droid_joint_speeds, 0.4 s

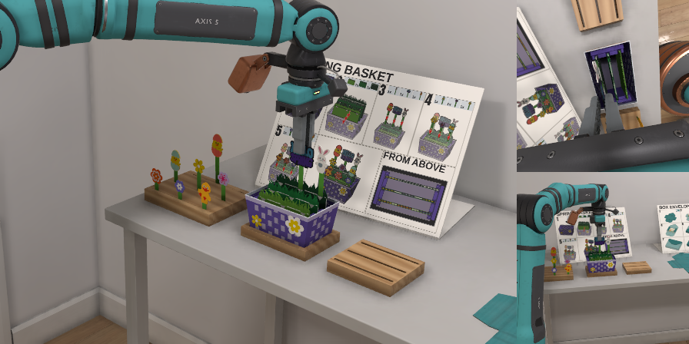R joints 54 7 89 0 83 -121, 460 -541 180, 0 0 -100, -92 39 0, 10. Camera -977 -875 735, 89 26 -38, 29 -96 3

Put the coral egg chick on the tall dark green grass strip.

[-0.23, -0.13, 0.05, 0.00, 0.08, 0.23, 0.82]
